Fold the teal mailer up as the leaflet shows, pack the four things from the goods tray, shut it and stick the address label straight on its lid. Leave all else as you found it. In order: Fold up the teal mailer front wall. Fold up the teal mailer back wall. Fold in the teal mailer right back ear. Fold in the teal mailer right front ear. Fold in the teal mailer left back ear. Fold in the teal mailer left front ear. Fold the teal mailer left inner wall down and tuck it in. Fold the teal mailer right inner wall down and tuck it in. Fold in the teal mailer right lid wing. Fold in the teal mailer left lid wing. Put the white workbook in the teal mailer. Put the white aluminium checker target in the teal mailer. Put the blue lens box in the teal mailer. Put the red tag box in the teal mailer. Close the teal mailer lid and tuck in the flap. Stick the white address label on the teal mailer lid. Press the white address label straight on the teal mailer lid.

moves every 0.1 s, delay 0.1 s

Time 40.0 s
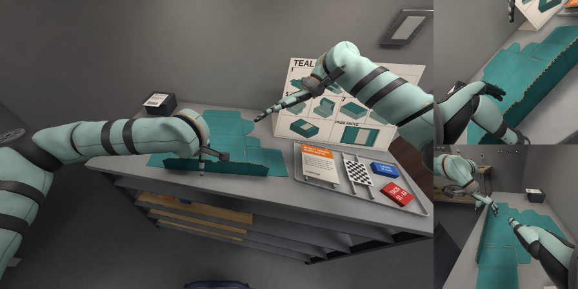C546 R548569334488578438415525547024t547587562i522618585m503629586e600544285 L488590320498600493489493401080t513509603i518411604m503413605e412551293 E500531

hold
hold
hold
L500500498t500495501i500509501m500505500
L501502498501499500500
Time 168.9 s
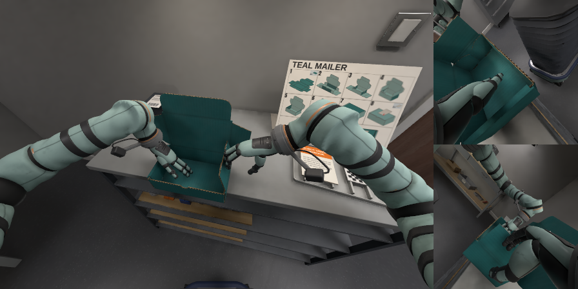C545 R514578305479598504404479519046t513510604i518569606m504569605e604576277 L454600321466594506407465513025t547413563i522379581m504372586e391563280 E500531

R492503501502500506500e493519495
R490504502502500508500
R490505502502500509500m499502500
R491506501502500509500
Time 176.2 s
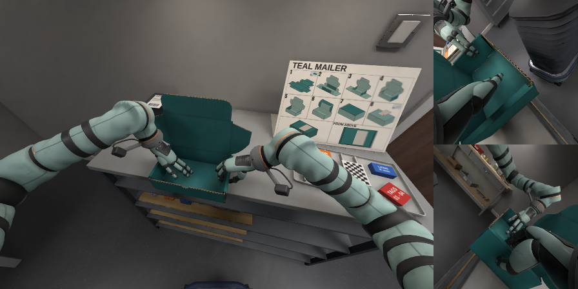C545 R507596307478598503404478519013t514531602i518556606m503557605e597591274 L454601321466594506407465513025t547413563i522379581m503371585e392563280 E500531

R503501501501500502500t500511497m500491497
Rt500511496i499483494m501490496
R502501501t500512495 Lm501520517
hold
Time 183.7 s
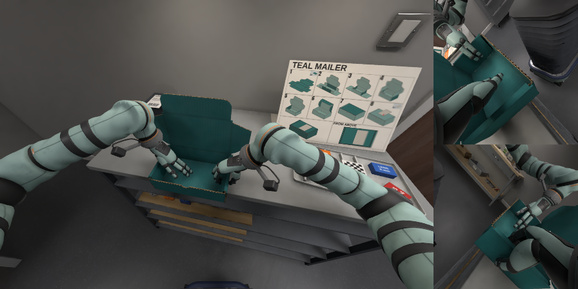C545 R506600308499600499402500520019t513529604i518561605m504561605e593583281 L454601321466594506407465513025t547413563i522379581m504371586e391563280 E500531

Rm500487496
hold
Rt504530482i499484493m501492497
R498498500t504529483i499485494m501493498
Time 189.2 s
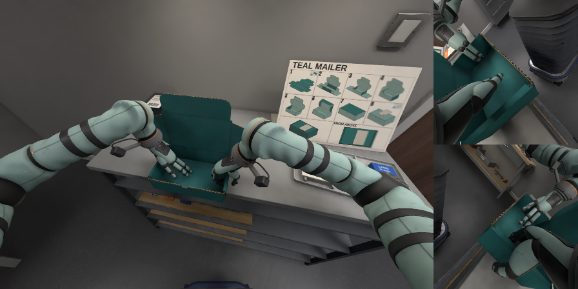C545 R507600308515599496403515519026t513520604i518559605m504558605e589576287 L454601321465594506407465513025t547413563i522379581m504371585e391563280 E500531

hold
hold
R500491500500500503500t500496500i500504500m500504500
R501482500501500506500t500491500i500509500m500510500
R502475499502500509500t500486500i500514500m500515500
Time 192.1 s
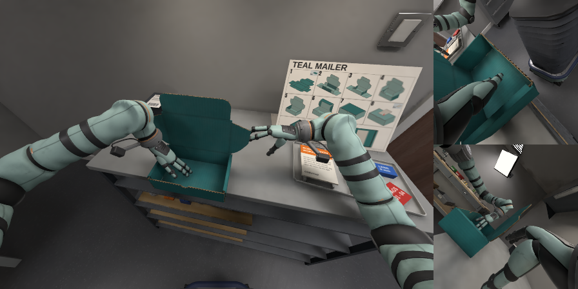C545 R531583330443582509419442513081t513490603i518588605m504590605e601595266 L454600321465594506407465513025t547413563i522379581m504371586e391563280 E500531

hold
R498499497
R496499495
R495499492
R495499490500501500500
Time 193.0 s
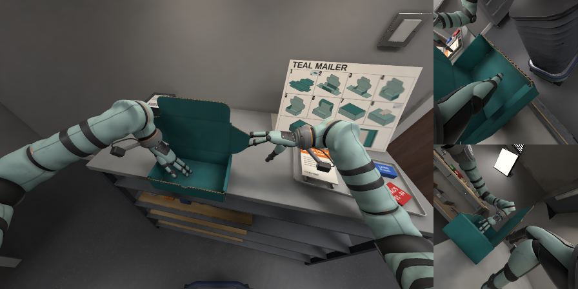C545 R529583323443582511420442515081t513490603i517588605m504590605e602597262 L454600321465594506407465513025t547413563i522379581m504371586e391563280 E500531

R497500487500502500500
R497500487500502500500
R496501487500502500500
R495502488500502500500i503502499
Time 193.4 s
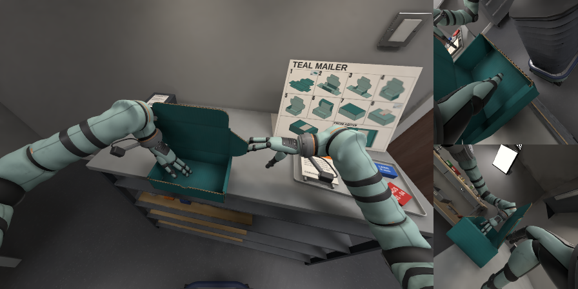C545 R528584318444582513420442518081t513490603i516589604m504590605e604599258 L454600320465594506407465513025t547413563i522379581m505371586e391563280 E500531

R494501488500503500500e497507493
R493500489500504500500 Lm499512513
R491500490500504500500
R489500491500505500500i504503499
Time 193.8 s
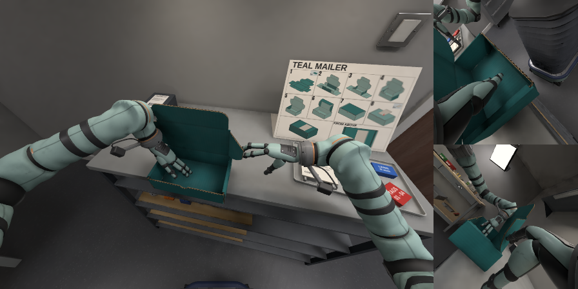C545 R526585314445582517422442523081t513490603i517588605m504590605e604602254 L454601321465594506407465513025t547413563i522379581m505371586e391563280 E500531

R488499493500506500500 Lm499512512
R487497496500507500500
R487496498500508499500i502505498 Lm499513512
R486495499500509500500 Lm499511511
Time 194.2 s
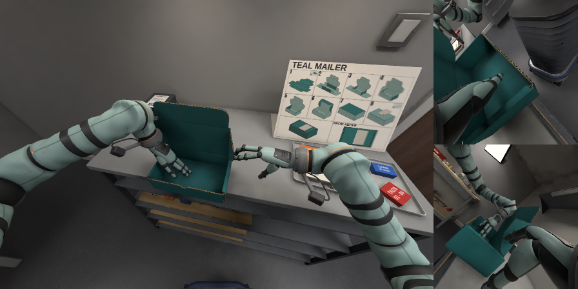C545 R521584311447582522425442531081t513490603i519587605m504590605e603604253 L454600321465594506407465513025t547413563i522379581m504372587e391563280 E500531

R487495500500509500500
R487494502500508500500i501505498 Lm499511510
R488495504500508500500 Lm499512511
R488496504500508500500i500506498 Lm499511510
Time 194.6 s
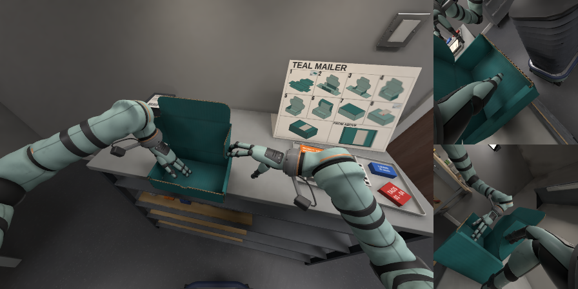C545 R516582312450582529430442542081t513490603i519588605m504590605e599605255 L454600321466594506407465513024t547413563i522379581m504372587e391563280 E500531

R489496505501508500500 L497507500m499510509
R490497505501508500500i499505498 Lm499510508
R491498504500506500500i499504498 Lm499509507
R492498503500504500500 Lm499509507
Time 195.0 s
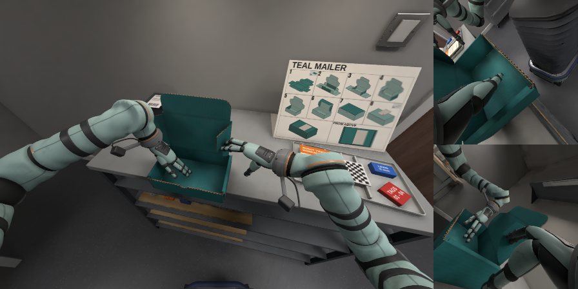C545 R512581314454581535435442549081t513490603i519591603m503587605e594607259 L454600321466594506407465513024t547413563i522379581m504373588e391563280 E500531

R495499502500502500500i499501499m500504500 Lm499508506
L496507500m499507505
Ri499500500m501507500 Lm499507505
Ri500499500m501508499 Lm499508505
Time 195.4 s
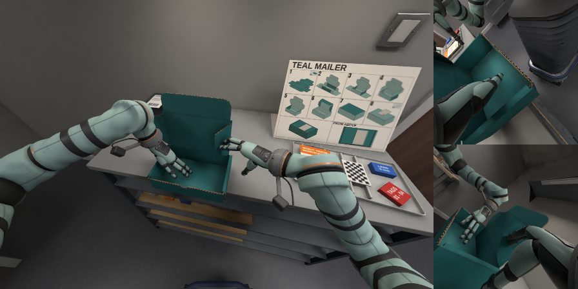C545 R511581315455581537437442551081t513490603i518590604m503586606e591608260 L454601321465594506407465513025t547413563i522379581m503371585e391563280 E500531

Rm501508499 Lm499507505
Rm501508499 Lm500505504
Rm501508498 Lm500508509
Rm501509498 L499506499m500509510
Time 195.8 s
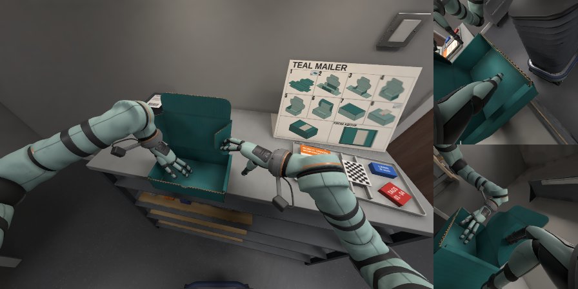C545 R511581315455581537437442551081t513490603i518586605m503588606e591608259 L454601321464593506408464513025t547413563i522379581m503371582e391563280 E500531

R500499499499499498500 Lm500509511
R504499498498496497500
R508499496496493495500 Lm501509511
R512498494495492494500m500505499
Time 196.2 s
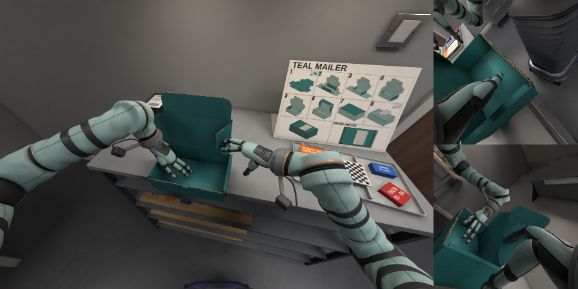C545 R512581314456583533433445550081t513490603i518586605m504592605e593606260 L454601321465594506407465513025t547413563i522379581m503370584e392563280 E500531

R514499493495493493500 Lm501510511
R515500492495495493500m499501500
R514500492495497493500m499499500 Lm501510510
R513498491495499492500m499496501 Lm501510510
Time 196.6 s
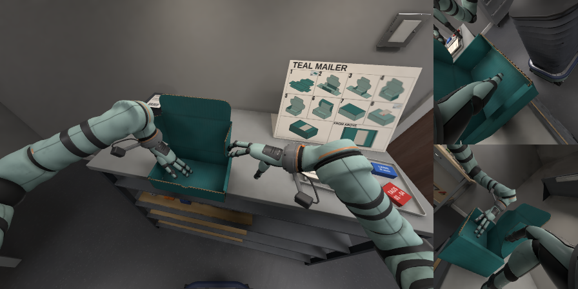C545 R518581310462590524424455548081t513490603i518586605m504595604e602598262 L454601321466594506407465513025t547413563i522379581m503370585e392563280 E500531

R510496489495502492500m500495501
R506495486494505493500 L498506499m502510510
R501495485495506493500
R497495486496505494500m500499500e501482513 Lm502511511
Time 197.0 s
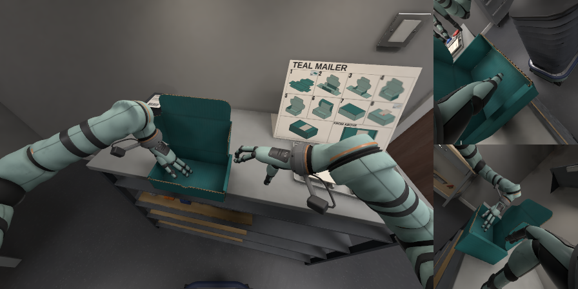C545 R522580305474595518422468554081t513489603i518586605m503591605e609588265 L454601321465594506407465513025t547413563i522379581m503371585e391563280 E500531

R495496488496505496500e490497513
R494497491497504497500e470524512
R495498495499502499500e461537508
Re475523503
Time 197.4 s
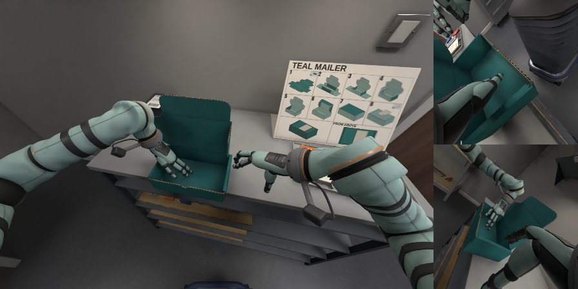C545 R520580300480597515425475561081t513490603i518586605m503590605e603588270 L454601321465594506407465513025t547413563i522379581m503371585e391563280 E500531

hold
Lm502512512
hold
R498499500500501499500t500509501i500498500m500495500 L498503499
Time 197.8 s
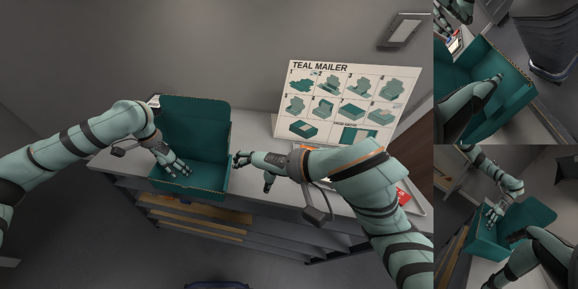C545 R520579300480597515425475561081t513490603i518586605m503590605e597594271 L454601321465594506407465513025t547413563i522379581m503371585e391563280 E500531

R492499500499503499500i500497500 L498496499
R485499501498505498500t500508501i500498500m500495500e488491515 L498487499
R479499502498507497500t500505500i500501499m500495500 L498476499500500503500m502510509
R476499503498508497500t500505500i500503498m500495500 L496469498500499500500m500501501
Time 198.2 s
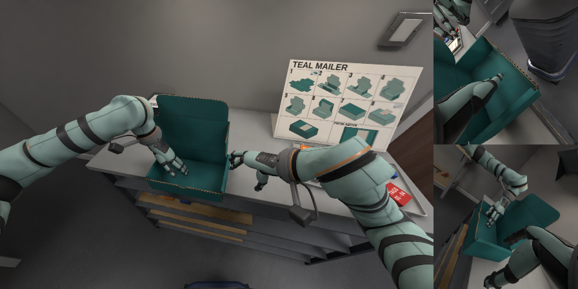C545 R515580300484598514428478566071t513499605i517579607m503585605e595591274 L453597320462592506408462513020t547413563i522379581m505381595e392560280 E500531

R476499503497509497500t500505500m500495500 L490469497499498496500m499491492
R476499504497509498500t500505500i500508498m500495500e475485522 L485471496499497493500m498490490
R476500506497508498500t500505500m500495500 L480475496499496491500m499493492
R477501507497508498500t500505500m500495500 L477481497499497490500
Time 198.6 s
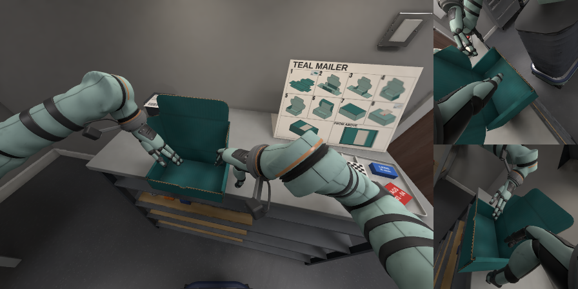C546 R505580302490599511437485576063t513504605i517583606m503578605e585582285 L449583319470595504405470510024t547413563i522379581m504374589e388552277 E500531

R478503507498508499500t500505500m500495500 L477488498499497489500m500501500
R479505507499508499500t500504500m500495500e476499506 L479495499499497487500m500497496
R480507509498508499500t500504500m500495500 L480498501499498486500
R482510510498507499500t500504500m500495500 L480499503499499486500
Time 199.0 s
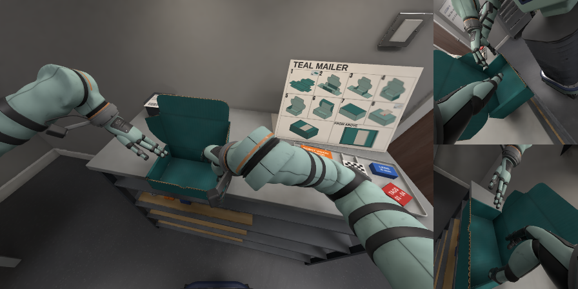C545 R495583306494599509447489584057t513510605i517587605m504572605e575577291 L439580319489599502401488506023t547413563i522379581m504375590e379552268 E500531

R484512510499506500500m500495500 L481500504500499486500
R486513509500506500500t500503500m500495500 L482500504500498486500
R488516508500505500500t500503500m500495500 L483500505499498486500m500501500
R490518508499504500500m500495500 L483500506499499486500m500498497
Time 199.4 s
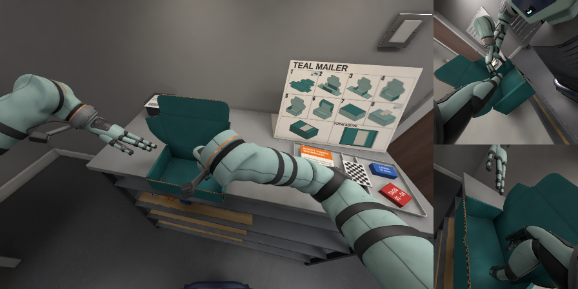C545 R488589311496600507455492589051t513513605i517587605m504566605e567579292 L431580321511599501401511504024t547413563i522379581m504374589e375556260 E500531

R493519507499504500500t499503500m500495500 L483501508500499486500m500497496
R495519505500503500500m500495500 L483501509500499487500
R497519502t500503500m500495500 L486501509500499488500e506520505
R498517500t500503500m500495500 L489501508499499489500e511529509
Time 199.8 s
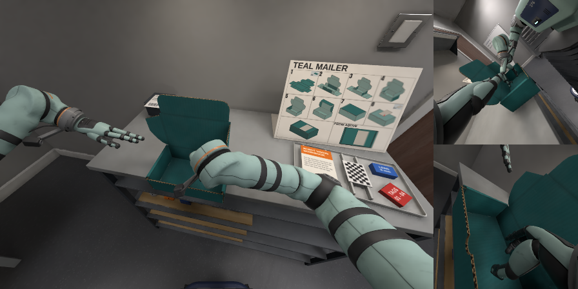C545 R485598314497600506459493591045t513516605i517587605m504560605e563584290 L424581325532595501405532502023t547413563i522379581m504374589e374560258 E500531

R499513500m500495500 L491501507499499492500e513529510
R500508500t500503500m500495500 L494501505500499495500e512521509
R501503499t500503500m500495500
Rt500503500m500495500 L501499499500500500500
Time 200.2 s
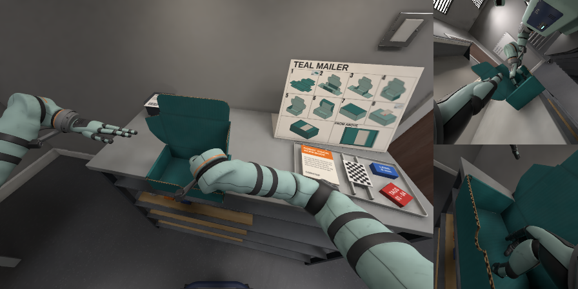C545 R484603314497600506459493591039t513519605i517587605m504554605e564587288 L420581328543590501410543501023t547413563i522379581m504374589e378571261 E500531

Rt500503500m500495500
Rt500503500m500495500
R501500500t500504500m500495500
Rm500495500 L501498499
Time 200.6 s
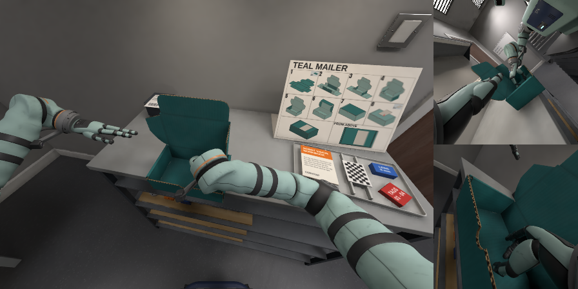C545 R484603314497600506459493591034t512520605i517587605m504548605e564588288 L420582328543590501410543501023t547413563i522379581m504374589e379572261 E500531

Rt500505500m500495500 L502498499
Rt500505500
Rt500505500
Rt500507499
Rt500508499
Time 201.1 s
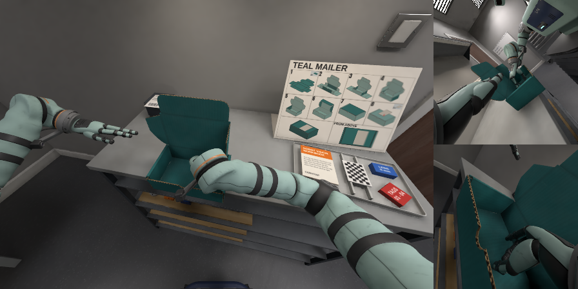C545 R484603314497600506459493591030t513522605i517587605m504542605e564588288 L420582328543590501410543501023t547413563i522379581m504374589e379572262 E500531

hold
Rt500506500
R501502499t500505500
R502505499t500505500
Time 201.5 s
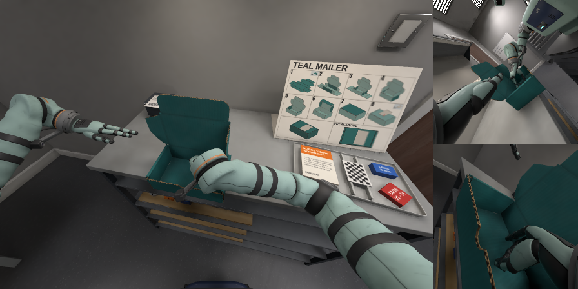C545 R484603314497600506459493591024t512528605i517587605m504542605e564588288 L420582328543590501410543501023t547413563i522379581m504374589e379572261 E500531

R502506500t500507499
R502507501t500506499
Rt501508497i500495501m500497499
R501506502t502521490i500485503m500493496
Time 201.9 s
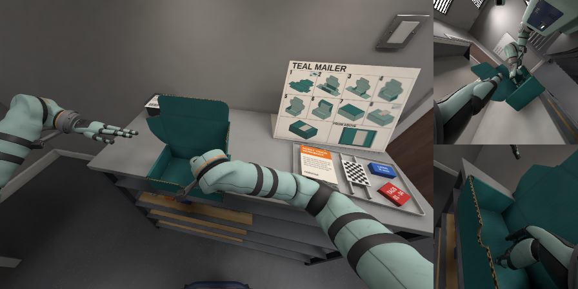C545 R484604315497600506459493591020t513532605i517587605m504542605e564588289 L420582329543590501410543501023t547413563i522379581m504374589e379572263 E500531

Rt505534480i500475503m501489493 L501499501
Rt506535475i499472500m501488492
Rt503520485m501493495
Rt500503498m500497499
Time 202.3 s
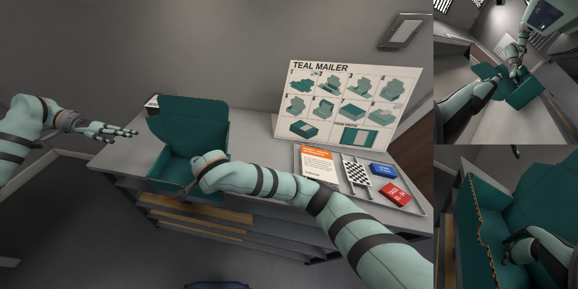C545 R484604315496600507460492591000t517561589i517573608m504532599e564588287 L421582329543590501410543501023t547413563i522379581m504374589e379572261 E500531

Rt500501501i500480499
Rt500502499m500500501
Rt501504497i500482498
Rt501505496
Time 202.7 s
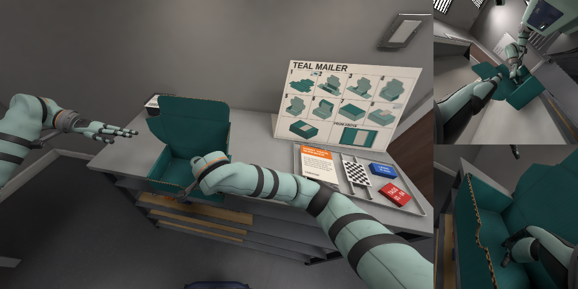C545 R484604315496600508460491591000t516562590i517568608m504529598e565588288 L421581328543590501410543501023t547413563i522379581m504374589e379572262 E500531

Rm500500499 Lt504503502i500502503m500498497
Lt517520512i498510510m500505503
Lt516545528i497517516m500514510
Lt494567537i496524517m500527514
Lt456577530i497522513m500527511
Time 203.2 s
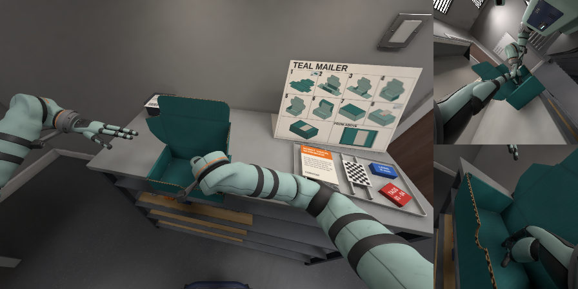C545 R484604315496600508460491591000t516562590i517568608m504529597e565588288 L421581328543590501410543501033t562430574i521388590m504380594e379572262 E500531

Lt454554516i498516508
Lt469533502m499511502
Lt487515497
Lt494508498m500503500
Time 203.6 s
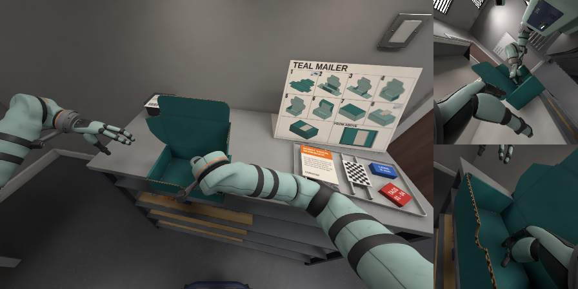C545 R484604315496600508460491591000t516562590i517568608m504529597e565588288 L421582328543590501410543501080t521503605i517413605m504407605e379572262 E500531

R501505498 Lt494503499
hold
R501505498498500499500
Lt499500500
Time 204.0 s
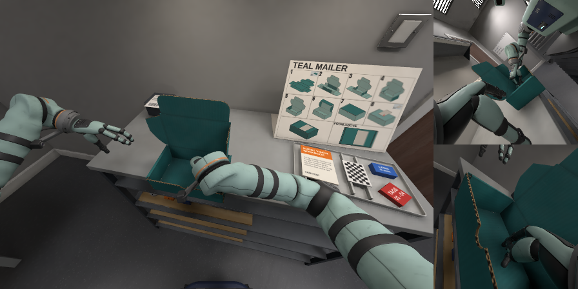C545 R484604315496600508460491591000t516563590i517568608m504529597e565589288 L421581328543590501410543501080t513510603i517413605m504410605e379572262 E500531

R501506498
hold
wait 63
L504498505
L506498512500499500500
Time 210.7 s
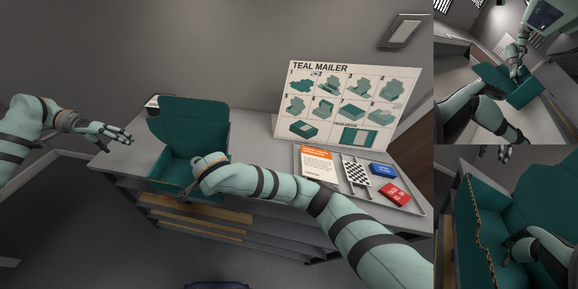C545 R484604315495600509460490591000t516563590i517568608m504529597e565589288 L421581329543590501410543501080t513510603i517413605m504410605e379572262 E500531

L509497517500498501500
L511497520500498502500
L513497522
L514498522
